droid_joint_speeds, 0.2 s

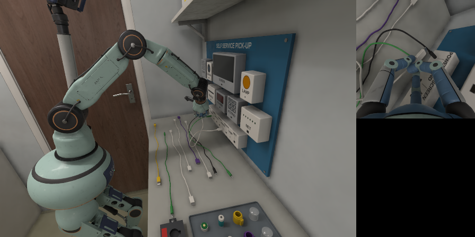R joints -7 37 88 50 42 -44, 580 207 131, 17 55 -82, 94 15 30, 4, tips 0 -9 147, -10 -5 126, -8 6 147. Torso joints 255. Base. Camera 319 -678 539, 12 90 -42, 98 -17 -9

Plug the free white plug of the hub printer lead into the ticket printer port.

[-0.08, -0.32, 0.43, 0.37, -0.52, 0.06, 1.00, 0.000, 0.000, 0.000, 0.000, 0.000, 0.000, 0.000, 0.000, 0.000, 0.000, 0.000, 0.000, 0.00]
